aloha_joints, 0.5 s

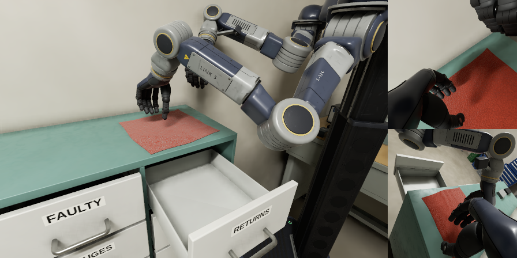R joints -67 81 67 79 -37 -106 -78, 455 132 1143, 0 1 -100, 13 99 1, 42, tips 15 18 125, 21 75 125, 4 76 125, -12 76 122, -28 78 110. L joints 51 58 -49 82 65 -85 -27, 562 279 1074, 0 -1 -100, -78 63 0, 44, tips 15 -16 124, 21 -76 126, 4 -76 125, -12 -77 122, -28 -79 109. Torso joints 677. Camera 327 814 1285, 20 -88 -42, -97 -24 3
[0.882, 1.016, -0.862, 1.430, 1.140, -1.490, -0.468, 0.46, 0.015, -0.016, 0.124, 0.021, -0.076, 0.126, 0.004, -0.076, 0.125, -0.012, -0.077, 0.122, -0.028, -0.079, 0.109, -1.174, 1.411, 1.173, 1.382, -0.638, -1.850, -1.354, 0.44, 0.015, 0.018, 0.125, 0.021, 0.075, 0.125, 0.004, 0.076, 0.125, -0.012, 0.076, 0.122, -0.028, 0.078, 0.110, 0.677]

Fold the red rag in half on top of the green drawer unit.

[0.801, 1.143, -0.808, 1.113, 1.272, -1.509, -0.787, 0.44, 0.014, -0.018, 0.124, 0.021, -0.075, 0.126, 0.004, -0.075, 0.125, -0.012, -0.076, 0.122, -0.027, -0.078, 0.109, -1.058, 1.390, 1.174, 1.088, -0.539, -1.876, -1.546, 0.44, 0.015, 0.018, 0.125, 0.021, 0.075, 0.126, 0.004, 0.076, 0.125, -0.012, 0.076, 0.122, -0.027, 0.078, 0.110, 0.677]
